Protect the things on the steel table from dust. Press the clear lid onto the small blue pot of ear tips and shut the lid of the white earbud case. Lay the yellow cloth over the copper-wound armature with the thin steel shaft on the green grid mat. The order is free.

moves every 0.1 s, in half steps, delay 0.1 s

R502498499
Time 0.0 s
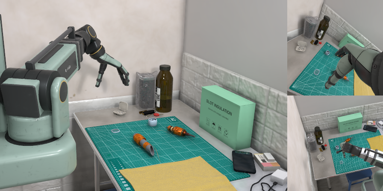C519 R469609610500600500593500537096t515488623i521606624m504606625r487607622e441562572

Rm500498500
Ri498500500m500481499r500489501
Ri496500500m500456485r500458494
Ri495500500m502445462r502437467
Rm502458456r503449447
Ri498500500m502482469r502477457
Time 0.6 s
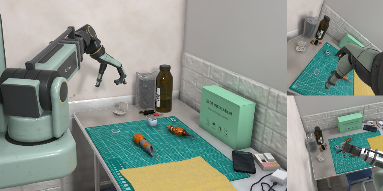C519 R469608610500600500593500537076t515488623i517605624m505553600r488551603e441562572

Rr501496479
Rm500499494r500499493
Ri499500500m500500495r500500495
R502506499t500503501i500496501
R502516501t500507501i500493501
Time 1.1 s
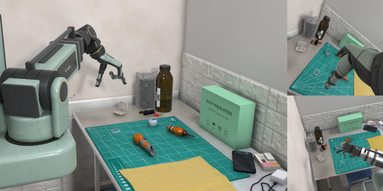C519 R469608610500600500593500537071t515488623i515605624m506544575r490540567e441562572

R505538503t500510501i500491501
R506564507t500511500i500490500
R509592510t500509499i500490496
R510618514t500509495i500489491
R512632515t500511488i500490487
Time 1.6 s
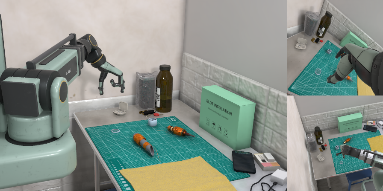C519 R470620611500600500593500537048t515503624i515588623m506544574r490540566e442569573

R510636516501502502500t501512484i501491486
R510626514t500509487i500497492
R509612510t500504493i500497496
R508598508502500499500t499499500i499500500
R506588509t500506499i501492497m500500498r500500498
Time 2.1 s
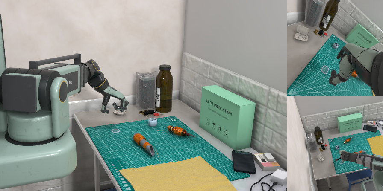C519 R472646614500600500593500536029t516516607i516578608m506544574r490540566e443589576

R506574507t500502499i500499499m501500500r500500499
R503558505t501504499i501497499
R502536501t500498500i499502501m500500501r500500501
Ri500501501
hold
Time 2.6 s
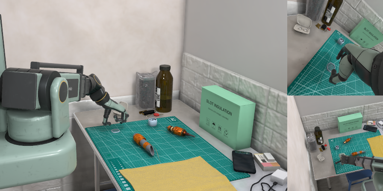C519 R473659615500600500593500536025t516519607i516575607m506544574r490540566e444602578

R502500499
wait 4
R502496499
hold
hold
hold
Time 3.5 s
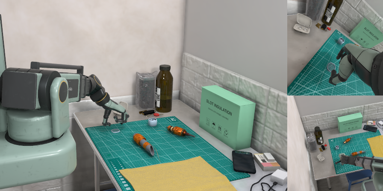C519 R473659616500600500593500536027t516518607i516576608m506544574r490540566e444602578

hold
R502504499
R502512499
R502522499
R502526499500498500500
R502526499
R502522499
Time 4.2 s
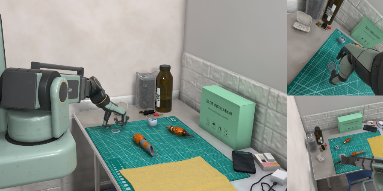C519 R473662616500600500593500537027t516518607i516576608m506544574r490540566e444604578

R502518499
R502514499
R501510498
hold
hold
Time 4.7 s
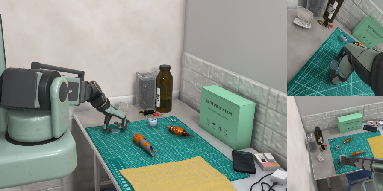C519 R473666616500600500593500537027t516518607i516576608m506544574r490540566e445608578

hold
Rt501502500i500498500
Rt501506500i500495500
Rt501509500i501491500
Rt501510500i501495500
Ri501495500
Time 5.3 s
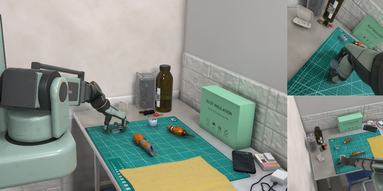C519 R473667615500600500593500537019t517523607i517571608m506544574r490540566e445608578

Rt499496499i500498499
Rt499497498i500495498m500500497r500501498
Rt500498498r500500497
Rt501502499i501496499m500500497
Rt501504499m500500497r500500497
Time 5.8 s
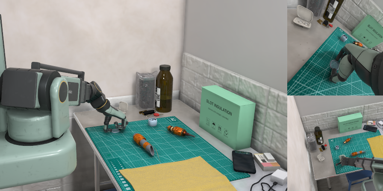C519 R473667615500600500593500537018t516522606i517567607m506544572r490541564e445608578

Rm500500497r500500497
Ri500496499m500500497
Rt499502499m500500497r500501497
Rm500500497
hold
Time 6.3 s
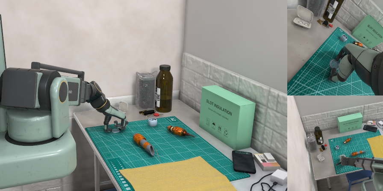C519 R473666615500600500593500537017t517523607i517568608m506544567r490541560e445608578

R502496499m500501498r500501498
R502488499
R502478501
R502470501
R509454504
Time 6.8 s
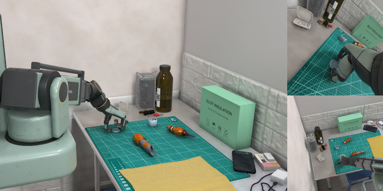C519 R474665615500600500593500537018t517523607i517568608m506545565r490542557e445607578

R516434506
R542428516
R574436530
R607458544
R628476552
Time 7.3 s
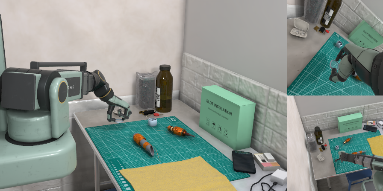C519 R479654618500600500593500537018t517523607i517568608m506545564r490542557e449598580

R635490555
R634496553
R620502546
R600508539
R572516528i501494498
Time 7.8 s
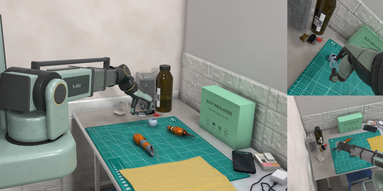C519 R504651629500600500593500537018t517523607i517568608m506545564r490542557e471596592

R549520520
R530518511
hold
hold
hold
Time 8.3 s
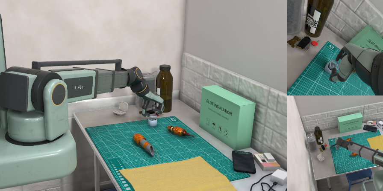C519 R515655633500600500593500537018t517523607i517568608m506545564r490542557e480599597

hold
R500504500
R500510500
R500514500
R500514500
R500512500
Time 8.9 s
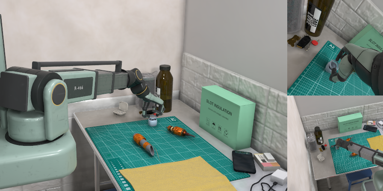C519 R515656633500600500593500537018t517523607i517568608m506545564r490542557e480600597

R500508500
R502506499
hold
R502502499
hold
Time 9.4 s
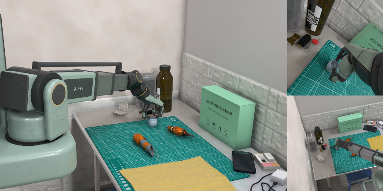C519 R515658633500600500593500537018t517523607i517568608m506545564r490542557e480602597

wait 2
Rt499501499i501496498
Ri500499500
Rt500499500i500501500
hold
Ri500501500
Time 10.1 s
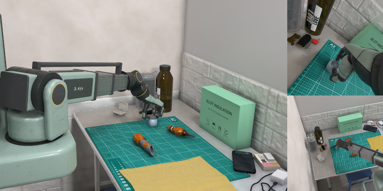C519 R515658633500600500593500537018t516523607i517568608m506545564r490542557e480602597

Rt500497500i499504500m500499502r500499502
Ri499505500m500499505r500499505
Rt500499500m500500506r500499505
R499496498m500500506r500499505
R499490498m500500505r500499504
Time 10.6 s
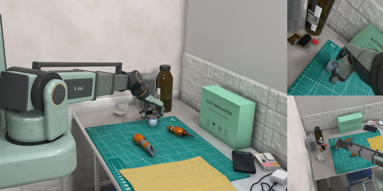C519 R515658633500600500593500537023t516520607i516573608m506544569r490541561e480602597

R499480498
R502462499r500500502
R502448499
R502448499
R502458499
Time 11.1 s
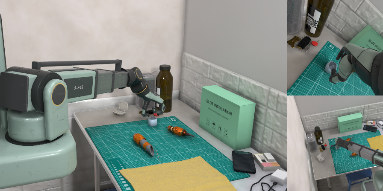C519 R515654633500600500593500537023t517521607i516573608m506544574r490540566e480598597

R499476498
R500488500
hold
hold
R502498499
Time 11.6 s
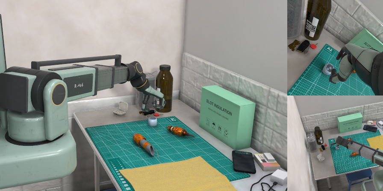C519 R515648633500600500593500537023t517521607i516573608m506544574r490540566e480594597

hold
Ri500501501m500500501
Rt501495508i500507510m499501512r500499505
Rt503484515i501520516m499509532r500501525
Rt500474516i503526514m498537547r498527550
Rt499474508i504520506m499559537r497554550
Ri502511500m499552518r497563528
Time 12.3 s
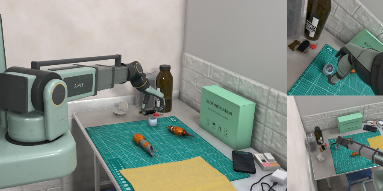C519 R515648633500600500593500537066t518500624i518599625m505564617r488550606e480594597

Rt498492499i502505499r500537507
Rm500510499r501518498
Rr501508498
Rr500506499
R498498499
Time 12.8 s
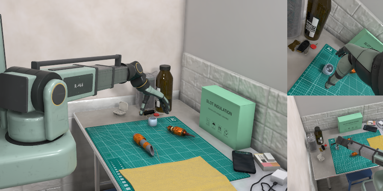C519 R515648633500600500593500537096t516488623i521606624m504606625r488605622e480594597

R488498495499500504500
R473496493496500509500
R449496487493500514500
R436496484493500519500
R433498483493500519500
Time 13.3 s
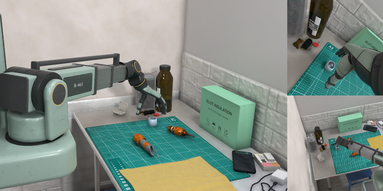C519 R510648632495600498593505537096t515488623i521606624m504606625r487607622e478593597

R446504486494500516500
R466514490
R482520496
R496520499
R500514500
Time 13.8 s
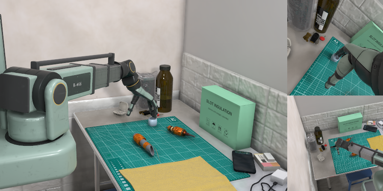C519 R500650630487599495592514537096t515488623i521606624m504606625r487607622e473592596

R502508499
R502506499
R501508498
R499510498
R499512498m500501501
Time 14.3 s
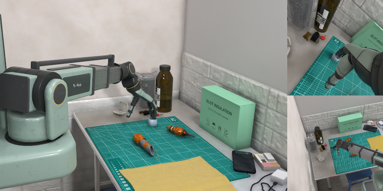C519 R500652630488599495592513537096t515488623i521606624m504606624r487607622e473594596

R500514500
R502514499
R502514499m499501502
hold
hold
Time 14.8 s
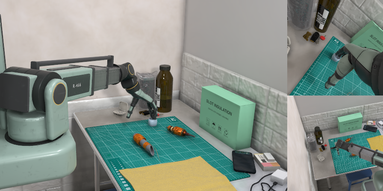C519 R500652630490599496592511537096t515488623i521606624m504606625r487607622e473595596

hold
hold
R501506498
R501496498
R502482499m500502501
R502470499
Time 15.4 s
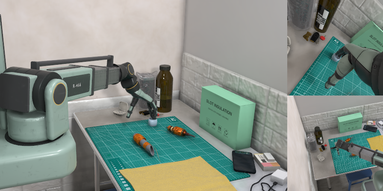C519 R500652630489599495592512537096t515488623i521606624m504606626r487607622e472595595

R502466499
R500472500m500499499
hold
R502492499
hold
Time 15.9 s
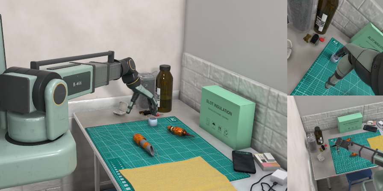C519 R500647630487599495592514537096t515488623i521606624m504606625r487607622e473590596

hold
hold
R496494507t500505501i500499500m500499500r500499500
R491490519500498500500t500509501i500496501m500495500r500495500
R478484541500494500500t500511501i500493501m500492500r500492500
R467480563500488500500t499511500i500491501m500490500r500490500
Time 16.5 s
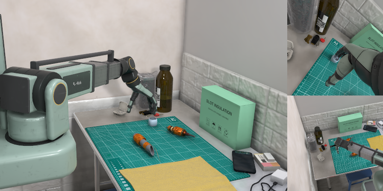C519 R499646631487599495592514537093t516495624i521603625m504603625r488604622e473589597

R456482584500476500500t499511500i500490500m500490500r500490500
R448486599500464500500t500511500i500490500m500489500r500489500
R445492604500454500500t500506500i500489500m500489500r500489500
R444494606501450502500t500503500i500495500m500493500r500494500
R445498604502450501500t500514499i500494500m500498500r500496500
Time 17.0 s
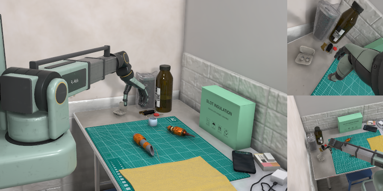C519 R490643649489599492582514555062t515509624i521587625m504587625r488587622e468587609

R447500603502454501500t500501500i500499500m500499500r500499500
R451504594502464501500t500501500i501496500m500496500r500496500
R456508584501474502500t501509499i500493499m500495499
R467510563t502525496i500485499m500492499
R479508543t500497500i500500501m500499500
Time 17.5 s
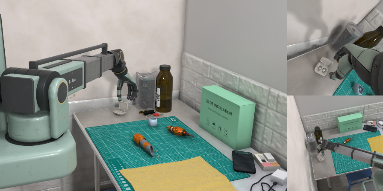C519 R480644669491599489564514576046t515519624i521579625m504581625r488582622e464588625

R488506524502498499500i500505501
hold
hold
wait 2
R499508498
R498520499
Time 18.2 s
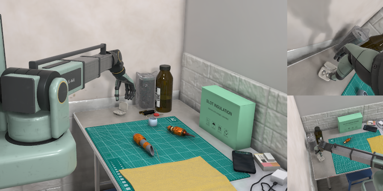C519 R477646673491599489563514577054t515513624i521581626m504581625r488582622e462589630

R494532493
R489538489
R482526478
R478508471
R474496464
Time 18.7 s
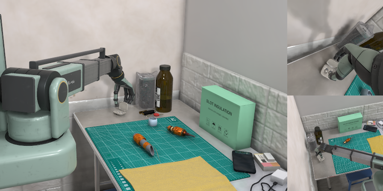C519 R476651672491599489563514577054t515513624i521581626m504581625r488582622e460594629

R471496462
R469504463
R472510464
R477518469
R483522476
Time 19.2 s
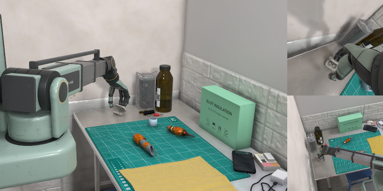C519 R470652664491599490563513577054t515513624i521582626m504581625r488582622e455595622

R488524485
R493522489
R497514495
hold
hold
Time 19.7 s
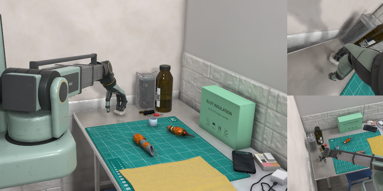C519 R467656661491599490563513577054t515513624i521582626m504581625r488582622e452598618

R499494498
R501482496
R507460488
R515440473
R529432447500496500500
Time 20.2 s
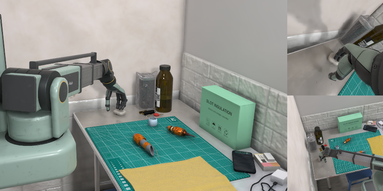C519 R467653660491599490563513577054t515513624i521582626m504581625r488582622e452597618

R542436418500494500500
R555456396502488499500
R561476382504484499500
R566492375504482499500
R567498372504482499500
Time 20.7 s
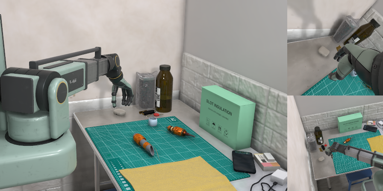C519 R477644642492599490557512581054t515513624i521582626m504581625r488582622e460587601

R565498373504482499500
R565498373504482499500
R565498373503480497500
R567498372503480497500
R569498374503480497500
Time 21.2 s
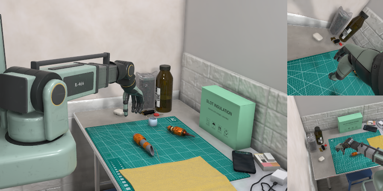C519 R490643617494600492546509588054t515513624i521582626m504581625r488582622e471588575

R572498377504482499500
R575498380504482499500
R580500381503482497500
R583500384503480497500
R585500384503480497500
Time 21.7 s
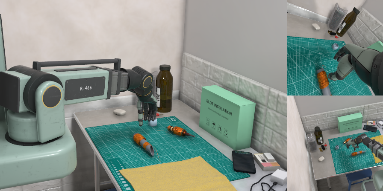C519 R505643592496600495534506594054t515513624i521582626m504581625r488582622e484588551

R583498384503480497500
R577498380503480497500
R567498374501480498500
R558500370501482498500
R549500367502482499500
